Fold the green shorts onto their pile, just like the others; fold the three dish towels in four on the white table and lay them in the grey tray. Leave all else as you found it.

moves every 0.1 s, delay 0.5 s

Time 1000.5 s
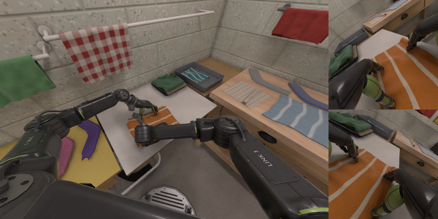C548 R496640331492598518581496559096t515491623i521604625m504605625r487605622l472602604e553581298 L477640361512598486412504452094t516510624i520404627m504398625r488403621l472404607e401583302 E512548

Rt500503501m500499501 Lt500492502i500499499
Rm500498501 Lt500486503i500502500m500505501
R501504499 Lt500477504i500505500m499507501
Lt500476503i500505500m499507501
R501503499t499505502i500498501m500495501r500497500l500499500 L500505498t499479502i500502499
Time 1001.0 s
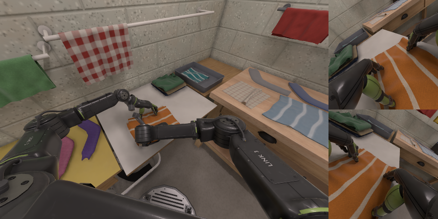C548 R496640331491598518581497559096t515492623i521604625m504605625r487605622l472602604e553581298 L477640361513598486412504452094t516510624i520404627m504397625r488404621l472404607e401583302 E512548

Rm500495500 L501505498i500499499
Rt499506502i500497500l500498501 L501505498t499487501i500497499m500503500r500501500
Rt499504501i500498500m500495500r500496500 Lt499489500i501497498
Rt500506500m500495500l499499501 L501504498
Rt500505500m500495500r500496500
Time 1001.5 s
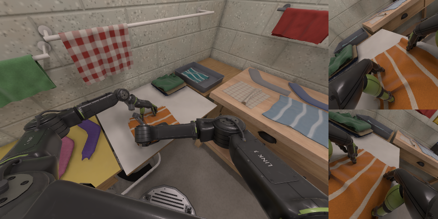C548 R496640331491598518581496559096t516492623i521604625m504605625r487605622l472602604e553581298 L477640362512598485412503452075t516498627i520415629m504403626r488404622l472404607e401583303 E512548

Rt500506500i500500498m500495500r500496500l500497501 Lt499490499i500500499m500503500r500502500l500502501
Rt499508500i500497498m500494500r500496500l500497501 L502503498t499490498i500502499r500503500l500503501
Rt499509501i500506499m500494501r500496500l500499501 Lt499490498m500504499r500504500l500503501
Rt499509501i500510499m500494501r500496500l500497501 Lt499491497i500503499m500505499r500505500l500503501
R502503499501500499500t499508501m499494501r500496500l500494502 L501503498t499487496i500512498m500512499r500509500l500508501
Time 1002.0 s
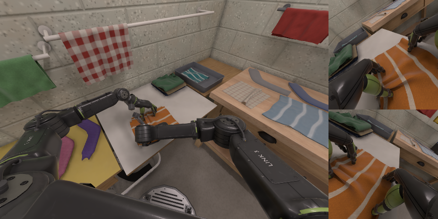C548 R496640331491598518581497559090t515493624i521596627m504600625r488599622l473597606e554581298 L476640361511598485412503452063t517489628i521416628m504406626r488405622l472404607e401583303 E512548

Rr500496500 L501503499t499486496i500514498m500515499r500516500l500516501
Rt499511501m500492500r500492500l499497500 Lt500489497i500513498m500515499r500516500l500516500
R501503499t499506501i500497501m500499500r500501500l499508497 L500503498500500500500t500495499m500511500r500514500l500512500
Rt499515501i500492502m500498500l499509497 L499504497500500500500t499501500i500503500m500507500r500511500l500508500
Rt500524500i500487503m500496500r500503500l499508498 Lt499504501r500509500l500506500
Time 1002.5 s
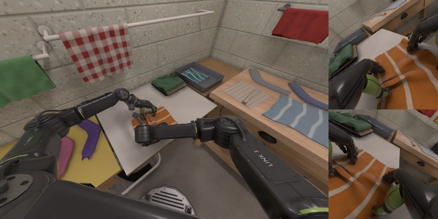C548 R496640331491598518581497559086t516497624i521599626m505595625r488594622l472595607e554581298 L477640361511598485412503452053t517481626i521417626m504410625r488409622l472408608e401583303 E512548

Rt500527499i500488502 L499504498t499503501m500503500l500505500
Rt500522498i500490501m500494500r500498500l500501500 Li500501501r500504500
R503503500t499517496i500490498m500491499r500493500l500495501 L500505498t500499500i500502500m500502500r499503500l500503500
Rt500512497i500490498m500489499r500491500l500491501 Lt501491498i500506499m500504500r499504500
R500502498501500499500t500510497i500492497m500489499r500491500l500492500 Lt501485496i500509498m500505500l500502500
